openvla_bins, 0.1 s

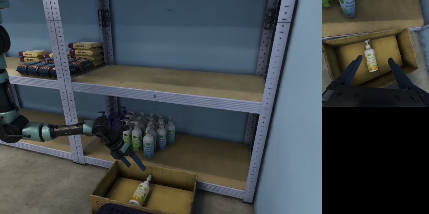R -108 250 938, 45 73 52, 77 -1 -64, 80. Camera 780, 0 -92 -39

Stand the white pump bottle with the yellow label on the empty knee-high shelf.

128 135 131 118 119 132 255
